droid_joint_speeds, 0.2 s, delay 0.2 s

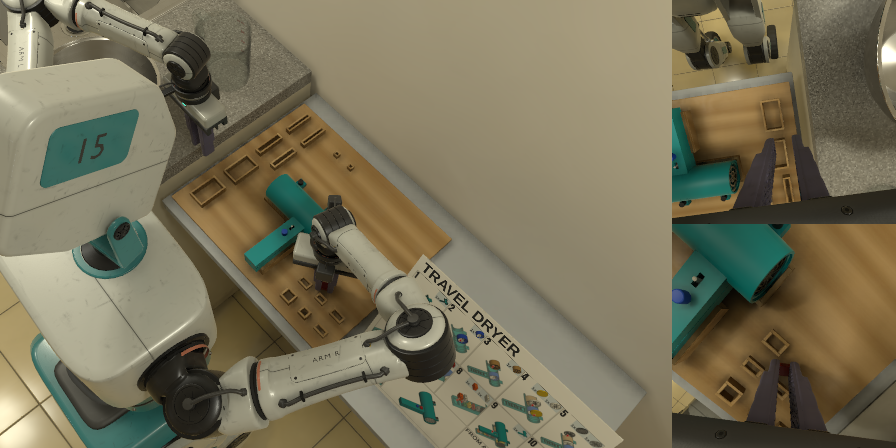R joints 110 29 -124 114 -83 62 41, 391 -122 23, 0 0 -100, 61 -80 0, 13. L joints 114 59 -101 126 106 -91 70, 351 228 157, 0 1 -100, -5 100 0, 23. Torso joints 363. Base. Camera 7 -468 1279, 35 31 -89, 76 -64 7

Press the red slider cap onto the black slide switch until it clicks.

[0.21, -0.01, 0.25, -0.03, 0.32, 0.27, -0.22, 1.00, 0.00, 0.00, 0.00, -0.01, 0.00, 0.00, -0.01, 0.83, 0.000, 0.000, 0.000, 0.00]
